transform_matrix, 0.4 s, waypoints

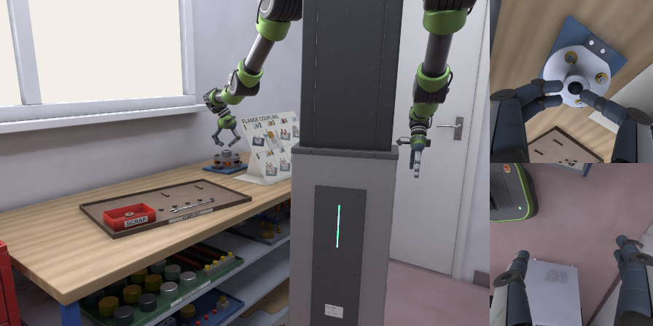R 600 -221 45, 0 0 -100, 100 0 0, 126, tips 0 -75 146, 12 74 147, -12 74 147. L 526 615 110, -3 7 -100, 19 -98 -8, 22, tips 0 20 130, 12 -19 130, -12 -19 131. Base. Camera -1059 -91 436, 91 35 -23, 36 -93 -1
right matrix: 0.000 1.000 -0.002 0.600 1.000 0.000 -0.001 -0.221 -0.001 -0.002 -1.000 0.045; gripper: 0.126; thumb: 0.000 -0.075 0.146; index: 0.012 0.074 0.147; middle: -0.012 0.074 0.147
left matrix: 0.981 0.192 -0.027 0.526 0.193 -0.979 0.071 0.615 -0.013 -0.075 -0.997 0.110; gripper: 0.022; thumb: 0.000 0.020 0.130; index: 0.012 -0.019 0.130; middle: -0.012 -0.019 0.131
base: 0.000 0.000 0.000

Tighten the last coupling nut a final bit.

right matrix: 0.000 1.000 -0.001 0.600 1.000 0.000 -0.001 -0.221 -0.001 -0.001 -1.000 0.045
left matrix: 0.961 -0.275 0.017 0.540 -0.275 -0.954 0.123 0.591 -0.018 -0.122 -0.992 0.104; middle: -0.012 -0.019 0.130
